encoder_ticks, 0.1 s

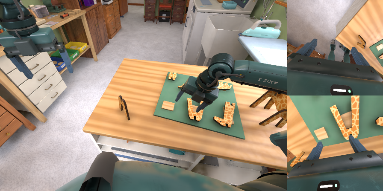R joints 68 75 -76 123 -102 74 -91, 399 -291 924, 19 13 -97, -63 -74 -22, 85. L joints 102 35 -85 83 -82 103 -130, 513 182 1096, 0 0 -100, 0 -100 0, 110. Torso joints 404. Base. Camera 107 -21 1334, 68 -18 -72, -25 -97 0
2818,2905,1185,3449,886,2888,1010,85,3204,2448,1083,2998,1118,3217,566,110,404,0,0,2048

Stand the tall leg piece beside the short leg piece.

2812,2918,1166,3502,770,2932,1032,85,3204,2448,1083,2998,1118,3217,566,110,404,0,0,2048
